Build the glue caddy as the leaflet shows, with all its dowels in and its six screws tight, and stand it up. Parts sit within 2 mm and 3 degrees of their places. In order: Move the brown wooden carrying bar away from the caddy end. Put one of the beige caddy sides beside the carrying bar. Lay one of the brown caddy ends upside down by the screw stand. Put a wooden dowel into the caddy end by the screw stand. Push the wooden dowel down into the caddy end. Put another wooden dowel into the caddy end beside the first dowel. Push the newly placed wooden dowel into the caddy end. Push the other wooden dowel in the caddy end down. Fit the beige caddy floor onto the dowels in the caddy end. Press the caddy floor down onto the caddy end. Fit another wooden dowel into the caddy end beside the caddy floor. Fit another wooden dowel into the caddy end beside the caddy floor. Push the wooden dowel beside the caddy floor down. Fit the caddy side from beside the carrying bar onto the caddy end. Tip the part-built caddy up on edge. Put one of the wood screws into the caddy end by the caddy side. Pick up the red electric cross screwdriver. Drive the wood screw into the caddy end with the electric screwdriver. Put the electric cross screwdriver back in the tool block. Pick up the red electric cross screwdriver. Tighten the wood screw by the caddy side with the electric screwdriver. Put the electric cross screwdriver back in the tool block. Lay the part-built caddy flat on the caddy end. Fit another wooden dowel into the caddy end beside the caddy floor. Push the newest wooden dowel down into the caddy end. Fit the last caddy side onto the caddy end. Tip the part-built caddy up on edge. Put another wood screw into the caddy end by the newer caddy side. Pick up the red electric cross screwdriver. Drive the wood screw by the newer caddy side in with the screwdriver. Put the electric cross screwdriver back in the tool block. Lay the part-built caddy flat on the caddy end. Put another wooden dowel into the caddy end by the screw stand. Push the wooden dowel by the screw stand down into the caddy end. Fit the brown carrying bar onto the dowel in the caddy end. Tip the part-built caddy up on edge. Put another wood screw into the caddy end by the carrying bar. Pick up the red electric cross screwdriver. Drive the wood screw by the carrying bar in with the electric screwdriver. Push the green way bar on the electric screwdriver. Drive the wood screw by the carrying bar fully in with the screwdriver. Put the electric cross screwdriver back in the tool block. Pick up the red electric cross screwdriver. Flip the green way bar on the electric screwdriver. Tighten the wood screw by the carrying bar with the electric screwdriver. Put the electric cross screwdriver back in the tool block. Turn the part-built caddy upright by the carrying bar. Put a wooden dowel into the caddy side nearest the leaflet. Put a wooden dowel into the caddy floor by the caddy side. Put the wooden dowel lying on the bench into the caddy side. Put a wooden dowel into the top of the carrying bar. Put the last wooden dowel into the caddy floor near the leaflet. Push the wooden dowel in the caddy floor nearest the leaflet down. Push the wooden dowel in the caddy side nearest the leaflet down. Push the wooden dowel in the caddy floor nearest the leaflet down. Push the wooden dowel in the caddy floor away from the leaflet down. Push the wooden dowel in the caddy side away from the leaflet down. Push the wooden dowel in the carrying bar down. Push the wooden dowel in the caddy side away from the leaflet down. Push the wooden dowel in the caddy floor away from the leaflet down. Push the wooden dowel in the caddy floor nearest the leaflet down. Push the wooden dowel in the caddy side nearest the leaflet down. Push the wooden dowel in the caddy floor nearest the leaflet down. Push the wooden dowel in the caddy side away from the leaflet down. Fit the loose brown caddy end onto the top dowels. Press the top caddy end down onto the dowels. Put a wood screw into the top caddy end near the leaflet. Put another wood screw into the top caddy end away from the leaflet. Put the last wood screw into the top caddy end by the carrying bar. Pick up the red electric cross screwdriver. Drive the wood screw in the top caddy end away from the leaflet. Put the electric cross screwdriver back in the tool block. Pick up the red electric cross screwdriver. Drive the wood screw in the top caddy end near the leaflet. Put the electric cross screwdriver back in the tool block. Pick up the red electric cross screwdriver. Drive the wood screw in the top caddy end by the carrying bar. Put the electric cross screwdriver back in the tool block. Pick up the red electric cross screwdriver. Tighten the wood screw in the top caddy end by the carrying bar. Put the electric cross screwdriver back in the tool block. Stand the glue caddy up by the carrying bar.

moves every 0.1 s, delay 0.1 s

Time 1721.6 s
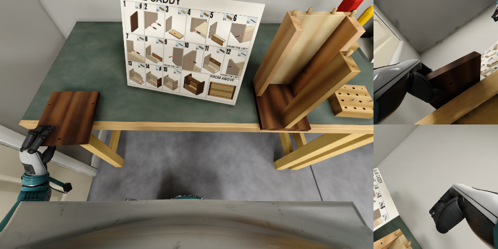C562 R572529359472576558467435569000t521544580i518546624m506544574e619560272 L391617304520501598500600499011t514467624i522442625m505440626e402597210 E500562

L501487499
L501490500t510457475m500520490
L501494500
hold
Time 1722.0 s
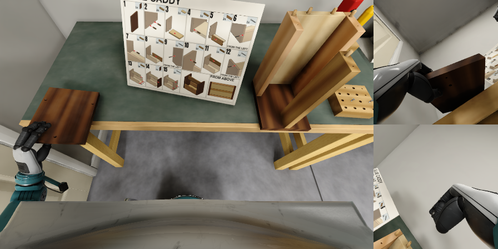C562 R572529359472576558467435569000t521544580i518546624m506544574e619560272 L391612304520501598499600499011t512466623i522442625m509439626e401595206 E500562

Lt512457475i497531483m495522488
hold
hold
L500500500499500499500t513457474i498532482m503520489
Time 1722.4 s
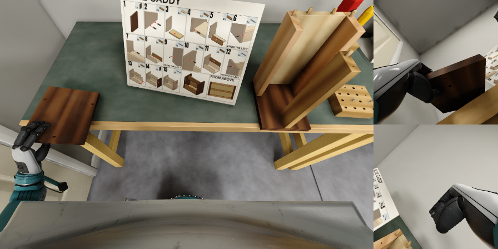C562 R572529359472576558467436569000t521544580i518546624m506544574e619560272 L391611304520501598499600499011t512466623i521442626m502439626e401595206 E500562

L499502501496500499500t510457474m504517491
L499505502492500499500
L499506502490500499500m498518490
L498504502489500499500t507457475m501517491
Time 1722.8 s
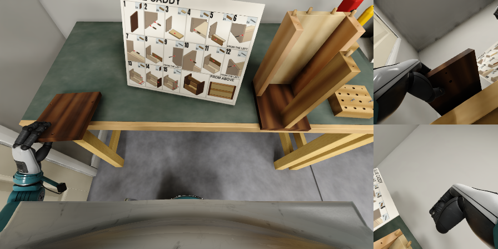C562 R572529359472576558467435569000t521544580i518546624m506544574e619560272 L391613304520509597501600490011t517467624i521441626m502441626e400593204 E500562

L498502503488500499500
L499494504488500499500t508455474m505515493
L499487504488500498500
L499484505488500498500
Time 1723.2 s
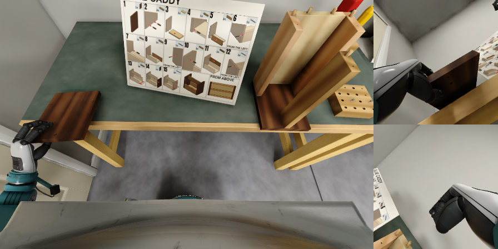C562 R572529359472576558467435569000t521544580i518546624m506544574e619560272 L390614306521524595501597476011t516469624i521443625m501442625e397589200 E500562

L499484506488500499500
L499484507488500499500
L499484507487500498500
L500484509488500498500
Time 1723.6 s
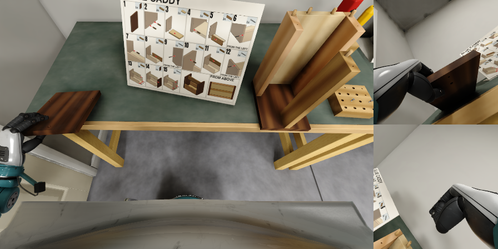C562 R572529359472576558467435569000t521544580i518546624m506544574e619560272 L390607308522539589503591459011t517469624i521443625m505442625e391580195 E500562

L500485510488500499500
L499485510488500499500
L499485510488500499500
L498485511488500499500
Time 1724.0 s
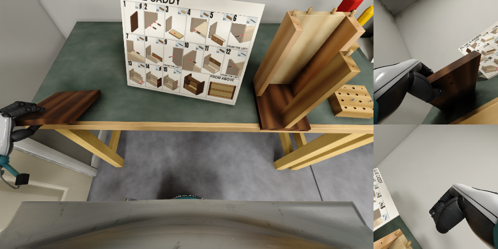C562 R572529359472576558467435569000t521544580i518546624m506544574e619560272 L389601312523556580505581442011t517469624i521443625m506442625e383570194 E500562

L498486511487500499500
L499486512487500499500t507454473i498530484
L500488513488499499500
L500493508493499499500
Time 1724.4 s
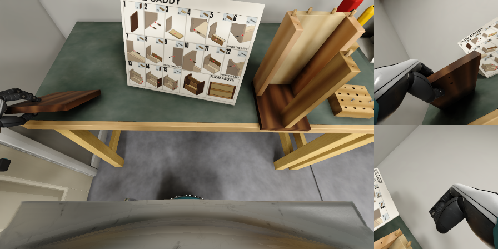C562 R572529359472576558467435569000t521544580i518546624m506544574e619560272 L389595317524569568507569428011t517469624i521443625m506442625e375559199 E500562

L500498503497500499500
hold
hold
L499494506495500500500
